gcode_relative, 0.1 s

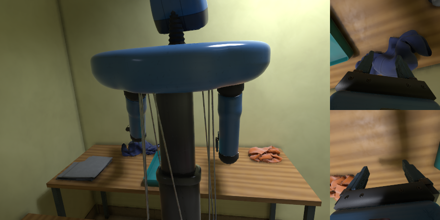R 444 -230 122, 0 0 -100, 0 100 0, 94. L 557 418 122, 0 0 -100, 49 87 0, 62. Base. Camera -842 -113 746, 95 20 -25, 19 -98 -7

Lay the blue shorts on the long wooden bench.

T2 G91 G1 X-1.3 Y10.4 Z-2.2 A0.0 B-0.2 C-1.1 S62.0
